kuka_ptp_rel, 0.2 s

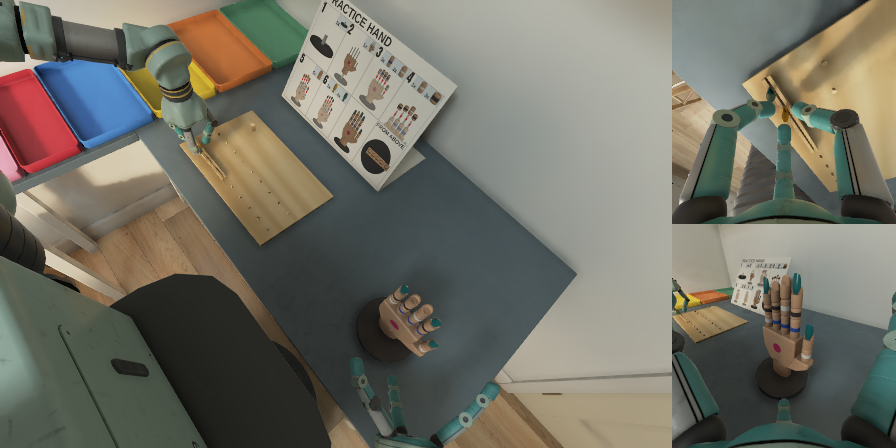R joints -26 42 -11 141 48 -12 110, 357 -145 164, 76 64 0, 56 -66 -50, 142, tips 0 -109 127, 96 55 129, -96 55 129. L joints 82 86 -104 101 -118 80 -7, 351 538 44, 0 0 -100, 100 -1 0, 24, tips 0 20 146, 18 -10 146, -17 -10 146. Torso joints 358. Base. Camera 199 -54 690, 38 29 -88, 75 -65 11

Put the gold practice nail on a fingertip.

L: GRIP(15.6)
L: SET_thumb({thumb_x 0.0, thumb_y -4.1, thumb_z 0.0})
L: SET_index({index_x -4.1, index_y 2.2, index_z 0.0})
L: SET_middle({middle_x 4.1, middle_y 2.2, middle_z 0.0})
